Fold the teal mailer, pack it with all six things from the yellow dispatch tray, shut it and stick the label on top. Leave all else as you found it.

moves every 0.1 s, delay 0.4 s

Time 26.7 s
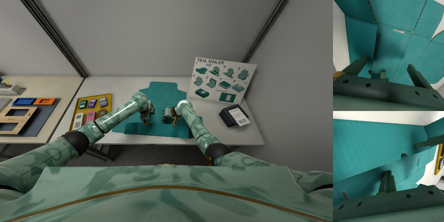C557 R493668346444582510417444495000e543603274 L474660345513597520507479598110e417596282 E500557

L497504467500500500500
L496511469496500500500
L494516472492500500500
L493519473490500501500
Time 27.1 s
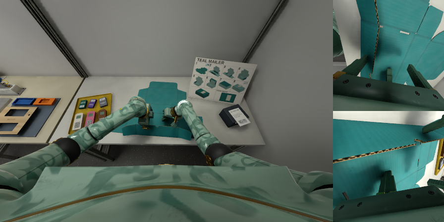C557 R493668346444582510417444495000e543603274 L473655334514596523507476597110e410598275 E500557

L494517476490501501500
L497510486494500500500
L499503496498500500500
hold
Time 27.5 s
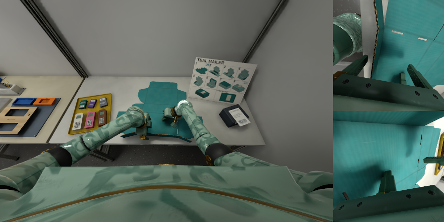C557 R493668346444582510417444495000e544603274 L471662321513598513507486599110e407600269 E500557

hold
R501495496 L499500501500500500460
R501481496e507505493 L498500502500500500460
R502468498e510505494 L499500502500500500460
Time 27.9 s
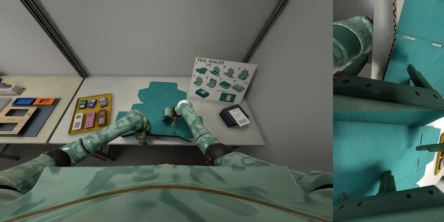C557 R493668346444582510417444495000e543603274 L470664317513599508507491599110e406600268 E500557

R507465497 L500500500500501500460
R515465494501500500500 L500500499500501500460
R523465491503500500500 L500500498500500500465
R530463489504500501500 L500500488499498500500
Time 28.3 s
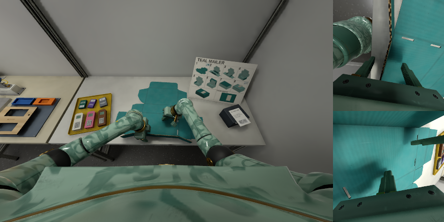C557 R493661344445583509416445495000e546604271 L470664317513599508507491599064e406600268 E500557

R535462487503500501500 L500500476497498500500
R537464485503499501500 L500500470497498500500
R539466484504499501500 L501500469497498500500
R542470483505499501500 L500500470497498500500
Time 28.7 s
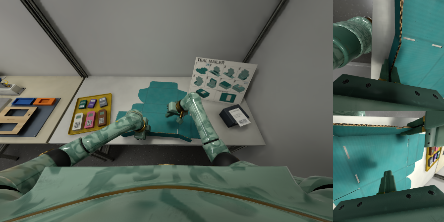C557 R502645341445582513417445493000e552608264 L469664315513599507507492599003e405600267 E500557

R544475482505499501500 L500500471497498500500
R546477482505500501500e534500481 L500501473497498500500
R544480483504500501500e531498481 L500503476499498500500
R528488488503499500500 L500507484505499500500
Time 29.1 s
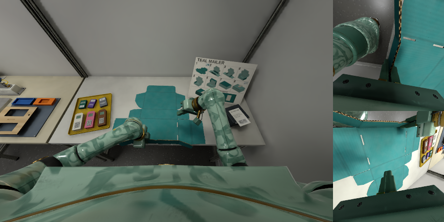C557 R519630334444581518417445489000e564610257 L469664302513599504504496600003e402601260 E500557

L499513492510500500500
L499516498513500501500
L499516501514500501500
R501500500 L499515504514500501500
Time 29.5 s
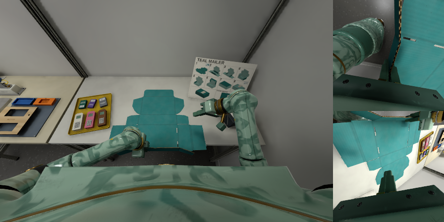C557 R536622327442578523418445485000e575610250 L469665293513599506500494600003e399601254 E500557

L499514505514500501500
L499508504509500501500
L499503502
hold
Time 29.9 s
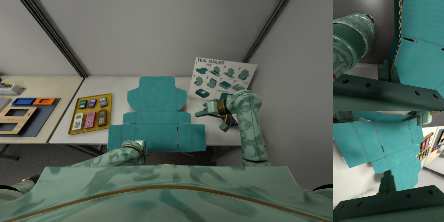C557 R536622327443579523418445484000e576610249 L470671292513596526500473596003e398602247 E500557

hold
R498519505495500499540
R497538510490500498540e488501512
R496538514492500498540e484501513
R495531516497500499523e485500511
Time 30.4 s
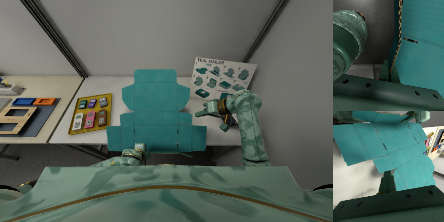C557 R536622327443579523418445484000e576610249 L469673293513593534501466594003e398602245 E500557

R493524514e486500509
R491518511e487500507
R485510507e487501505
R480503503500501499500e487501503
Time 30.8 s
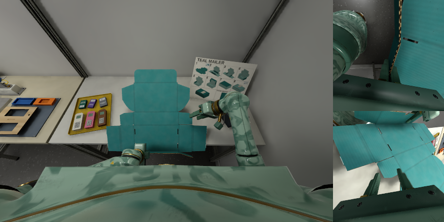C557 R535636332444582514417445490059e571610255 L470673293513593534501466594003e398602245 E500557

R482496497497501497500e490500504
R486490492494501495500
R488486488491500492500
R488485486489500490500
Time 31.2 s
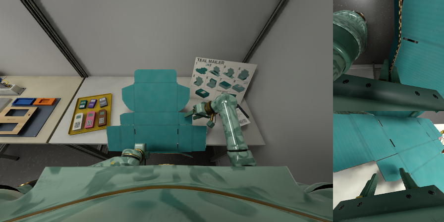C557 R529642336444582514417445490060e565610257 L469673293513593534501466594003e398602245 E500557

R486488486486500486500
R484492488484499482500e499486536
R484495490483499479500e511477548
R486498490481501479500e517468556
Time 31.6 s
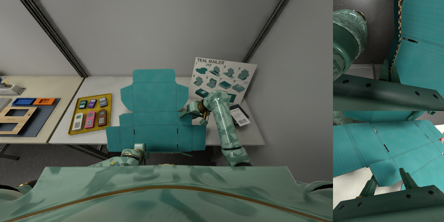C557 R524638332453588506411454496060e563609262 L469673293514593534499466594003e398602245 E500557

R490503488479504479500e511461557
R493505488477507478500e498456554
R495505488477508478500e483456547
R495504490480509480500e473464534
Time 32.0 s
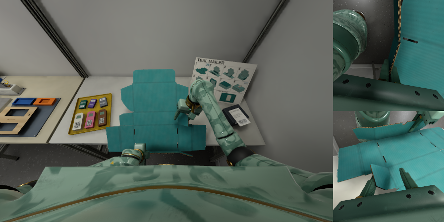C557 R517635327480597483402480504060e566600281 L469673293514593534500466594003e398602245 E500557

R497501495488506488500
hold
hold
hold
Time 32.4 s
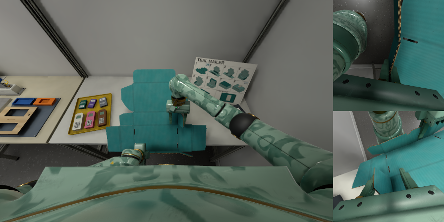C557 R513637322508588452403517515060e560582300 L469673293513593534500466594003e398602245 E500557

hold
R500500501500500500460
R500499501500500500460
R500499500500499500460
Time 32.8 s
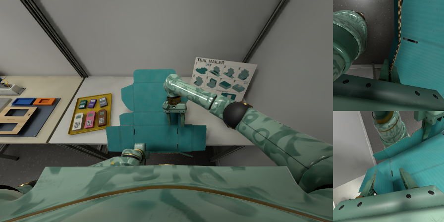C557 R512637321511584446404524517060e558580302 L469673293513593534500466594003e398602245 E500557

R500500500500499500480
hold
R502501500501500499500
R501506501508500500500 L499499501498501501500
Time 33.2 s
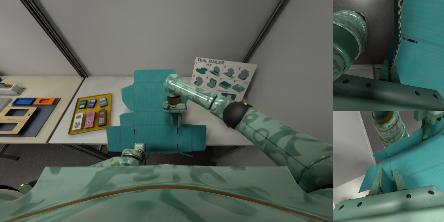C557 R512637321511584446404524517020e558580302 L469673293513593534500466594003e398602245 E500557

R501512503516500501500 L499497500495501501500
R501514503517500501500 L500497499495501501500
R501514503515500500500 L500496499495500500500
R500515503515500500500 L500496499494500500500
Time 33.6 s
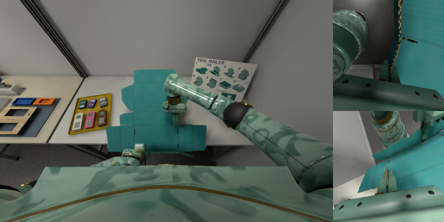C557 R512637321510585448404522518002e560582300 L470673293513593533500467594003e399602245 E500557

R500516502515500500500e507517482 L500496499494500500500
R501516502515500500500 L500496499495501500500
R501517501515500500500 L500495500495501500500
R501518500515500500500 L500495500494500500500
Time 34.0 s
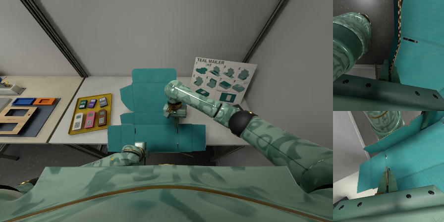C557 R512643322509595469404517522002e565588295 L469671292513596525500475597003e399602247 E500557

R501518500514500500500 L501495500494500500500
R504518500514500500500 L504495500495500500500
R507518499514500500500 L507495500496500500500
R512519498514500500500 L512495500495500500500
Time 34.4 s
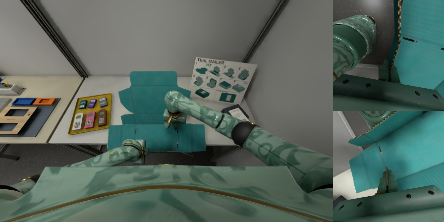C557 R512651322509599491404511526002e568595287 L469669292512598516501483599003e399602250 E500557

R515519498514500500500 L516495501495500500500
R518519498514500500500 L518495502495499499500
R518518497512499500500 L519495501495499499500
R518511498507500500500 L519497501
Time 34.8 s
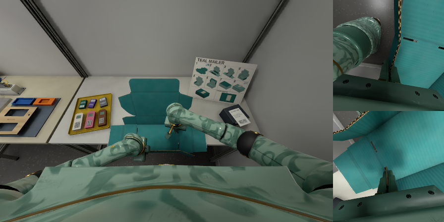C557 R515659322509599513404505528002e574599280 L471666291512599508501492600003e402603253 E500557

R516504499 L518499501
R512501499500500500500 L514500501
R508501498 L509500501
L505500501
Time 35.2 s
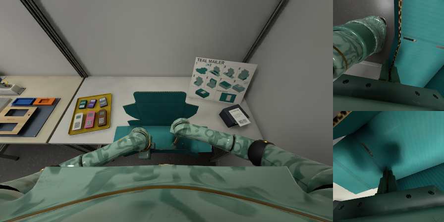C557 R523666322509594532404500528002e582600274 L479664292512599499501501600003e409605257 E500557

R500501499
hold
hold
R499501499499500500508
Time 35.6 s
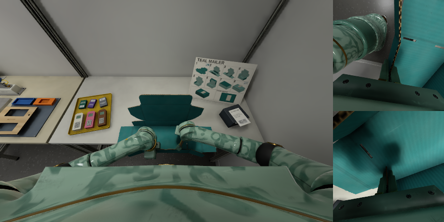C557 R528667322510594533404500528002e586599273 L484664292512599500501500600003e413606258 E500557

R499503499
R499505499
R499506499
R500507499
R500508499
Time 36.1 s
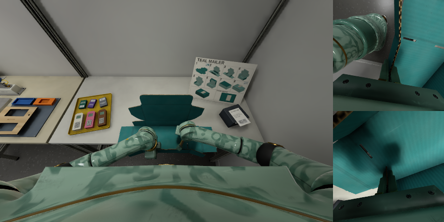C557 R528667322510594533404500528002e585599273 L484664292512599500501500600003e413606258 E500557

hold
hold
R500507499
R500509499
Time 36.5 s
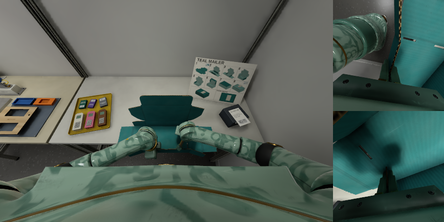C557 R528668322510594533404500529003e585599273 L484664292512599500501500600003e413606258 E500557

hold
hold
R500509499499499500490 L495501502498500501540
L489502502497500502540
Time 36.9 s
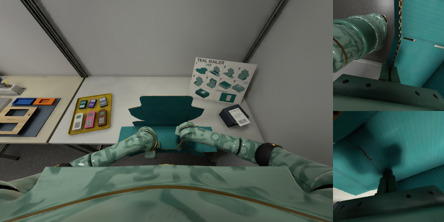C557 R528668322510594534404500529003e585599273 L484664292512599500501500600003e413606258 E500557

R500510499 L483503502497499503540
L482502501497499503534
L476503500
L470503500499500501500
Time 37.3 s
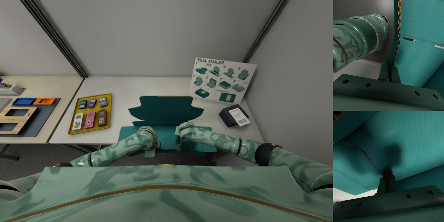C557 R527668322510594534404500528002e585599273 L481664292510599498501502600036e412606259 E500557

L466503499
L464503499
L466503502
L471503508
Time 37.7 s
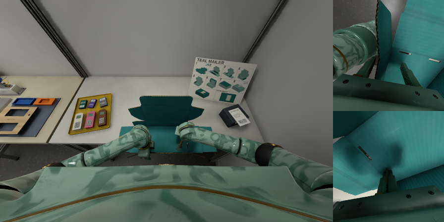C557 R527668322510594534404500528002e585599273 L471666292507600495500505600070e405603258 E500557

L479504517
L486504525e501498508
L494502529
L501500529
